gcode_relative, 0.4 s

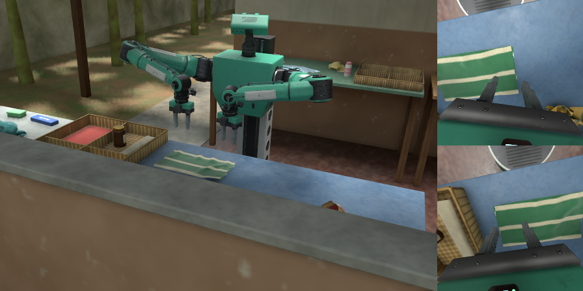R 455 -174 153, 1 0 -100, -1 100 0, 50. L 498 86 150, 0 -1 -100, 33 94 -1, 50. Base. Camera 2099 734 903, -84 -36 -41, -41 91 2

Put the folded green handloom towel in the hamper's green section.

T1 G91 G1 X-0.7 Y10.5 Z-4.5
T2 G91 G1 X7.8 Y0.0 Z-2.4 A0.0 B0.1 C-7.5 S50.5
